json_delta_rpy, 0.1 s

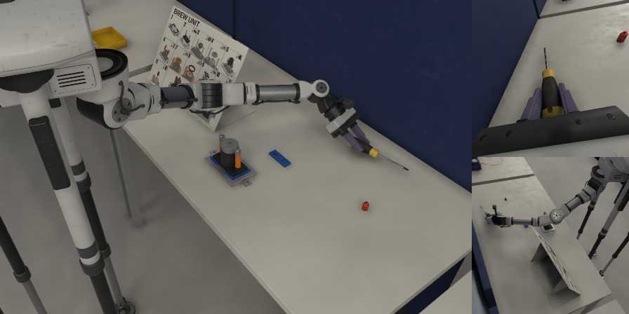R 983 -16 31, 43 -70 -57, -85 -52 0, 33. Base. Camera 231 -965 988, 24 71 -66, 95 -33 0

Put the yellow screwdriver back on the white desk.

{"arm": {"position": {"x": -0.1, "y": -0.2, "z": -2.1}, "grip": 0.00}}
